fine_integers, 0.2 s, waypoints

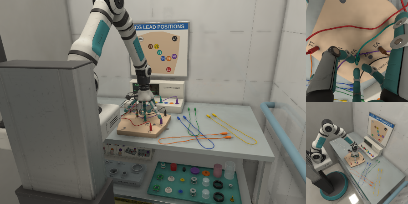R 507 -115 74, 0 0 -100, 96 -27 0, 24, tips 0 -20 133, 112 -37 129, 12 17 133, -12 16 133, -113 -37 129. Base. Camera -583 -429 570, 91 22 -35, 23 -97 -3
50740,-11537,7420,24963,19023,-14,2433,0,-2010,13254,11239,-3691,12904,1167,1658,13285,-1227,1593,13256,-11257,-3674,12905,0,0,0

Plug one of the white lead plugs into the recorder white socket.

50512,-10563,11420,24962,19019,-16,2379,0,-2146,13288,11243,-3715,12911,1209,1682,13235,-1210,1684,13236,-11297,-3653,12883,43,2,0
